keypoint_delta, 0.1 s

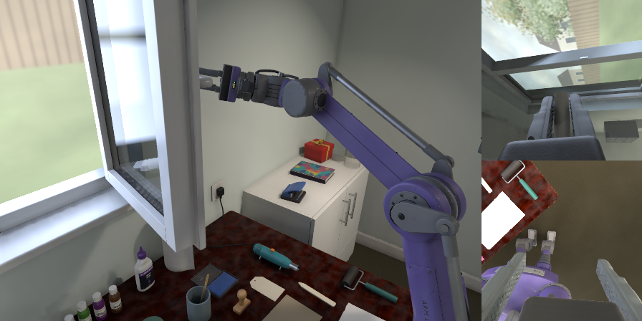R 680 308 775, 0 100 0, 99 0 12, 80. L -141 127 763, -98 -17 -8, -16 98 -8, 18. Camera 1647, 1 41 91, 100 -1 0

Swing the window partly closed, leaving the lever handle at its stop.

R499500497500499501499499501 L464498461503485518497519515
